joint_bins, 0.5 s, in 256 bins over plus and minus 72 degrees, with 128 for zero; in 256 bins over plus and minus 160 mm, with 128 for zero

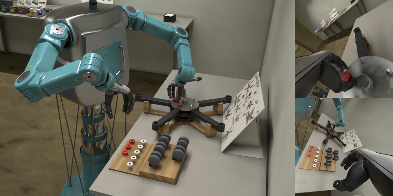R joints 61 57 -31 85 99 -96 -52, 473 -344 370, 0 0 -100, 26 97 0, 46, tips 15 16 125, 23 77 125, 6 77 126. L joints 62 48 -88 98 82 -104 -152, 321 309 110, 0 0 -100, 90 -43 0, 40, tips 14 -21 124, 24 -74 125, 6 -78 125. Torso joints 389. Base. Camera 1125 -1110 941, -51 73 -46, 81 58 2

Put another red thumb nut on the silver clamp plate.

128 128 128 128 128 128 128 122 128 128 128 128 128 128 128 128 128 135 128 124 132 135 127 134 97 128 128 128 128 128 128 128 130 128 128 128 128 128
